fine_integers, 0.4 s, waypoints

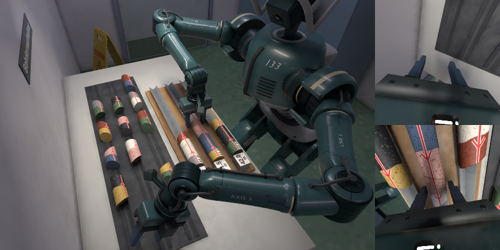R 321 -63 44, 1 0 -100, 100 0 1, 51. L 620 322 115, 49 -1 -87, -87 0 -49, 56. Base. Camera 623 591 732, -27 -66 -70, -92 39 -1
32105,-6334,4433,22195,22214,92,5145,62039,32178,11514,-19403,19339,-5139,5624,0,0,0

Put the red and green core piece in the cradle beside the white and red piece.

32023,-6301,5874,22195,22296,158,5121,62014,32176,11510,-19416,19356,-5066,5624,10,38,-1
